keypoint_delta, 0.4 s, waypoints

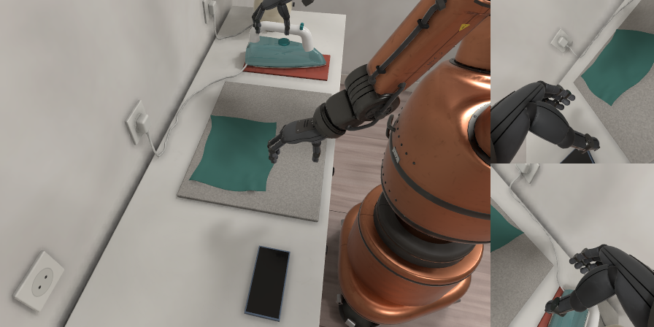R 59 496 884, 0 100 0, -97 0 22, 68, tips 13 -1 104, 18 78 105, 3 80 105, -11 80 102. L 88 539 465, 0 100 0, 97 0 -22, 68, tips 13 1 104, 18 -78 105, 3 -80 105, -11 -80 102. Camera 730, -2 77 64, 100 3 0

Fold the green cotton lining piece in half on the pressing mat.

R497551444470500507526499494t500513500i500488500m500483500r500482500 L476537521472500508527499494t500486500i500512500m500517500r500518500
